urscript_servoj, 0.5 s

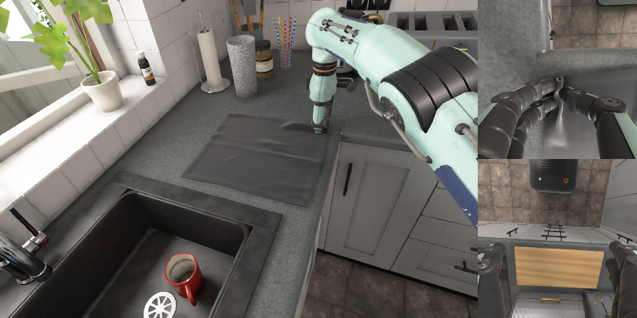R joints -45 41 -5 43 -67 140 -106, 528 65 1260, 0 0 -100, 0 100 0, 152, tips 0 -92 177, 15 90 178, -15 90 178. L joints 37 45 9 44 -53 97 -57, 618 667 939, 1 0 -100, -100 -3 -1, 2, tips 0 14 177, 15 -11 178, -15 -10 179. Torso joints 449. Camera -76 560 1449, 64 38 -67, 40 -91 -13
servoj([-0.7824, 0.7151, -0.0796, 0.7531, -1.1616, 2.4424, -1.8416]) # right
rq_move(0) # right
set_thumb([0.000, -0.092, 0.177]) # right
set_index([0.015, 0.090, 0.178]) # right
set_middle([-0.015, 0.090, 0.178]) # right
servoj([0.6373, 0.7840, 0.1602, 0.7722, -0.9302, 1.6958, -0.9892]) # left
rq_move(251) # left
set_thumb([0.000, 0.014, 0.177]) # left
set_index([0.015, -0.011, 0.178]) # left
set_middle([-0.015, -0.010, 0.179]) # left
set_torso([0.449])

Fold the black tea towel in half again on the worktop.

servoj([0.6172, 0.7836, 0.1416, 0.7243, -0.9517, 1.7631, -1.0368]) # left
rq_move(255) # left
set_thumb([0.000, 0.007, 0.175]) # left
set_index([0.015, -0.004, 0.177]) # left
set_middle([-0.015, -0.002, 0.177]) # left
